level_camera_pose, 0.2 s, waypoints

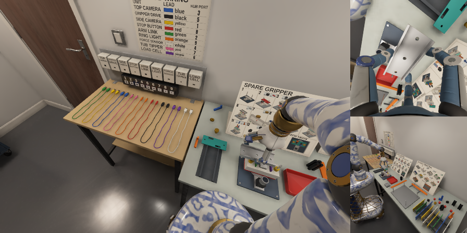R 342 531 280, -1 100 0, 35 0 94, 76, tips 0 -43 148, 41 23 147, -41 23 147. Base. Camera 1477, 0 75 67, 100 0 0
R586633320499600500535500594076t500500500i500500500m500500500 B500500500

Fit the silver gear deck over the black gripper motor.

R595634316500600500535500594061t500523495i494488498m506488499
